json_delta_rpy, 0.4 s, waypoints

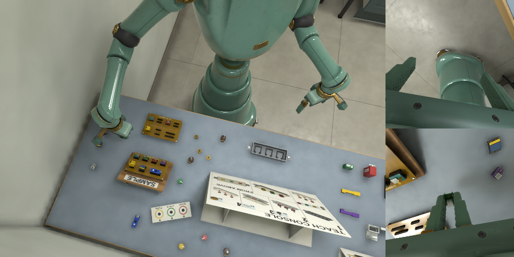R 183 -595 896, 1 0 -100, -73 -68 -1, 15. L 372 176 879, 0 0 -100, 0 -100 0, 110. Base. Camera 616 -485 1896, -32 15 -94, 41 91 0

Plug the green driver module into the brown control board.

{"right": {"position": {"x": -6.7, "y": 45.5, "z": -0.3}, "rotation": {"roll": 0.3, "pitch": 0.2, "yaw": 26.0}, "grip": 0.05}, "left": {"position": {"x": 0.1, "y": 0.3, "z": -0.1}}}
